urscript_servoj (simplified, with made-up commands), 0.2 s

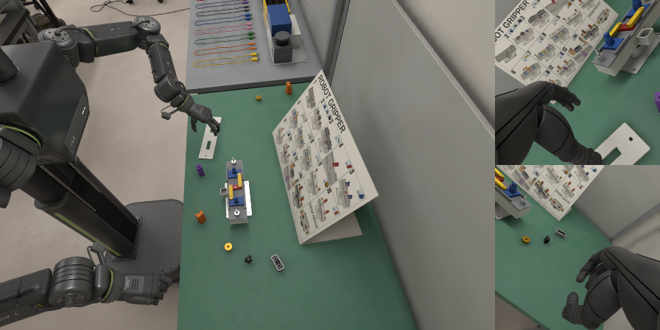R joints 106 115 -113 128 68 -51 18, 359 -440 202, 0 0 -100, 100 1 0, 9, tips 15 24 91, 15 54 91, 5 37 62, -8 34 56, -18 33 50. L joints 64 49 -89 125 31 -68 69, 455 107 128, 0 -1 -100, -96 28 0, 69, tips 12 2 104, 20 -80 105, 5 -80 105, -8 -34 56, -18 -33 50. Torso joints 799. Base. Camera 614 -592 912, -2 56 -83, 100 -7 -7
right: servoj([1.8476, 2.0052, -1.9765, 2.2362, 1.1948, -0.8975, 0.3204])
right: rq_move(228)
right: set_thumb([0.015, 0.024, 0.091])
right: set_index([0.015, 0.054, 0.091])
right: set_middle([0.005, 0.037, 0.062])
right: set_ring([-0.008, 0.034, 0.056])
right: set_little([-0.018, 0.033, 0.050])
left: servoj([1.1195, 0.8598, -1.5454, 2.1780, 0.5483, -1.1834, 1.2024])
left: rq_move(36)
left: set_thumb([0.012, 0.002, 0.104])
left: set_index([0.020, -0.080, 0.105])
left: set_middle([0.005, -0.080, 0.105])
left: set_ring([-0.008, -0.034, 0.056])
left: set_little([-0.018, -0.033, 0.050])
set_torso([0.799])
set_base([0.000, 0.000, 0.0000])

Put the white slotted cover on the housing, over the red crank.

right: servoj([1.8478, 2.0036, -1.9767, 2.2355, 1.1937, -0.8982, 0.3215])
right: rq_move(227)
right: set_middle([0.005, 0.036, 0.062])
right: set_little([-0.018, 0.033, 0.049])
left: servoj([1.0175, 1.0146, -1.5611, 2.1273, 0.4569, -1.0396, 1.2211])
left: set_middle([0.005, -0.081, 0.105])
left: set_little([-0.017, -0.032, 0.050])
set_base([0.000, 0.000, 0.0002])
